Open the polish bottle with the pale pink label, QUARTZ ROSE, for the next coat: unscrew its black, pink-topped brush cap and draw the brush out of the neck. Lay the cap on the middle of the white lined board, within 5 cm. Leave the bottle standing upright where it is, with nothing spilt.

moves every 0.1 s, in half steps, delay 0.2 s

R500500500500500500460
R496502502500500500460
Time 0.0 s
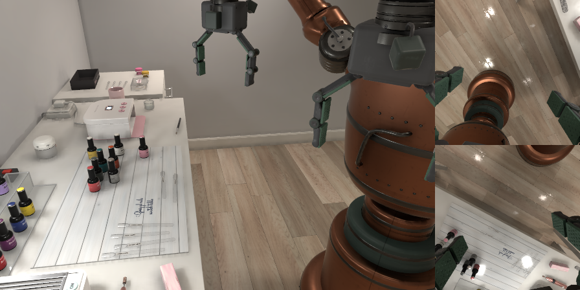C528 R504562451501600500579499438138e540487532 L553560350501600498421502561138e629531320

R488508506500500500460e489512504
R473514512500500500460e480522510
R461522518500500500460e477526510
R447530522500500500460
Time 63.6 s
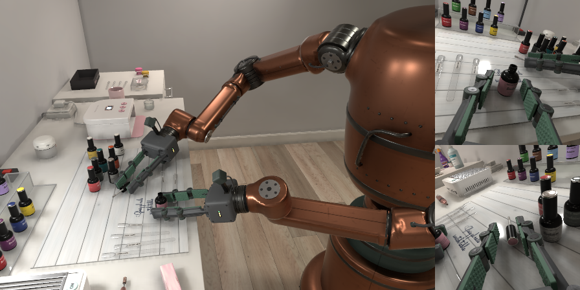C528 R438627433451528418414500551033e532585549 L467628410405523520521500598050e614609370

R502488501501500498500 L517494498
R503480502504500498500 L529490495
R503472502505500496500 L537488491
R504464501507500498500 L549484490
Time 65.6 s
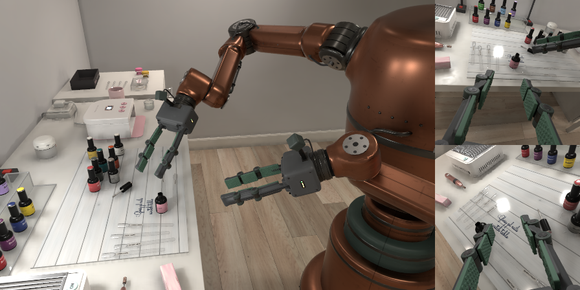C528 R458612429459560431414500551050e525553552 L509607397410541513515500599050e634589328

R543504470517500491500 L521480489499498494500
R540508468517498491500 L512488494
R536512470516498489500 L505494496
R525520471513500490500
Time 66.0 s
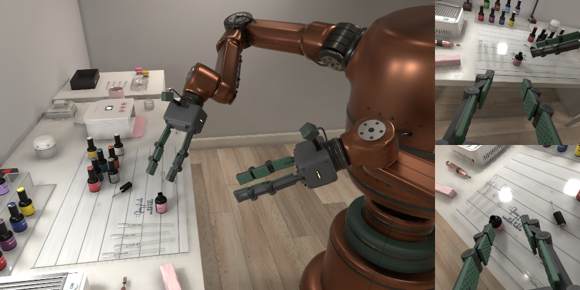C528 R465612424462568438414499551050e520547547 L515602394411545511513501599050e636583324

R511528473511500493500
R498534473
R489536471e467466451
R485536473e470482457
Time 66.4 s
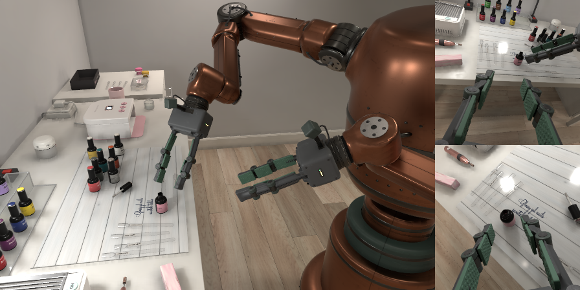C528 R470615419466575444414499551050e514538539 L515601393412546511513501599050e636582323

R483532476e477510472
R485528481e482532484
R488524483e486546489
R492520484e490542497
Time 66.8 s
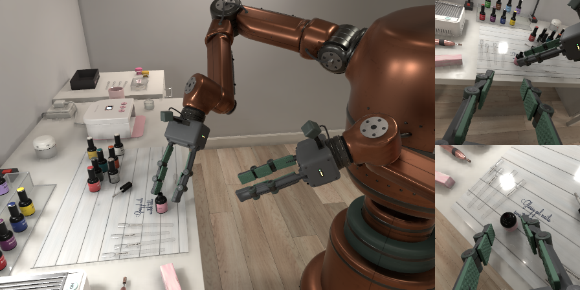C528 R468621415467576445414499551050e508535531 L515602393412546511513501599050e636582323

R494514488
hold
hold
hold
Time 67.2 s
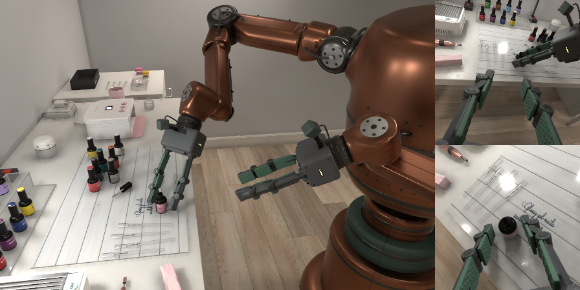C528 R466625412467576444414499550050e506542530 L515601393412546511513501599050e636581323

hold
R501500498500500500460
R501500498500500500460
R500500500500500500460
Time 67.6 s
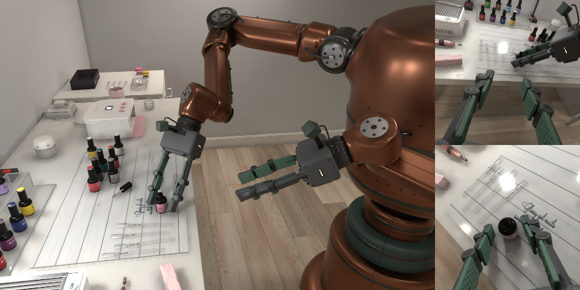C528 R465625412467576444414499550050e506543530 L515601393412546511513501599050e636582323

R502498501500500500460
R502498501500500500466
hold
hold
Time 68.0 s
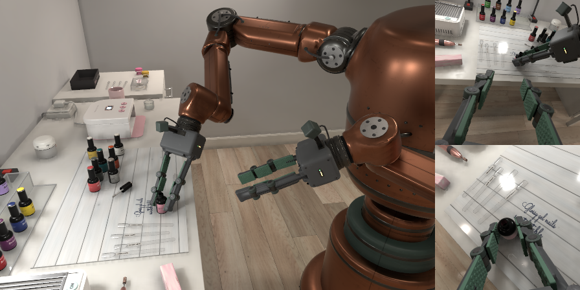C528 R465625412467576444414499550029e506543530 L515601393412546511513501599050e636582323

R500500500
hold
hold
hold
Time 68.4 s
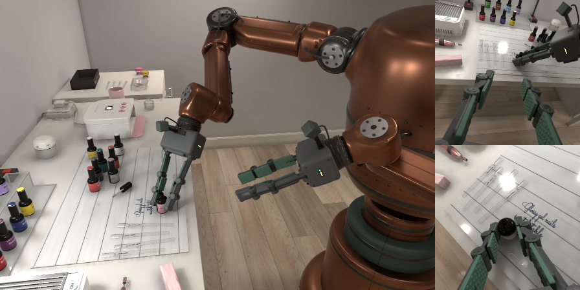C528 R466625412467576444414499550028e506543530 L515601393412546511513501599050e636582323

R500498500
R500496500
R500494500
R501492498
